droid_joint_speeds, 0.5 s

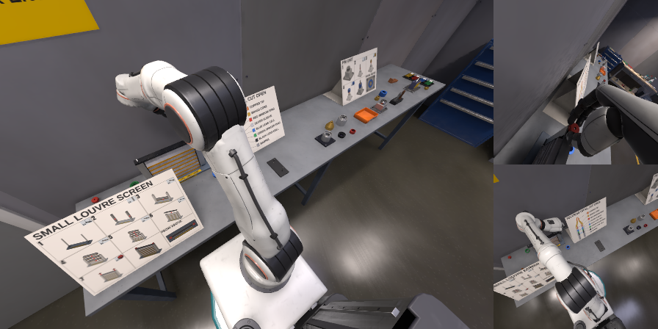R joints -12 23 90 -65 93 85, 643 -20 232, 0 0 -100, 2 -100 0, 17, tips 21 48 176, 34 82 178, 9 90 178, -14 61 79, -31 59 72. Torso joints 538. Base. Head -34 52. Camera 5 115 778, 51 -34 -79, -56 -83 0

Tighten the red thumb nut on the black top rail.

[0.00, 0.01, -0.01, 0.00, 0.02, 0.00, 0.84, -0.002, -0.037, 0.010, 0.003, 0.024, 0.007, 0.000, 0.019, 0.006, 0.000, 0.000, 0.000, 0.000, 0.000, 0.000, 0.000, 0.000, 0.000, 0.000, 0.00, 0.00]
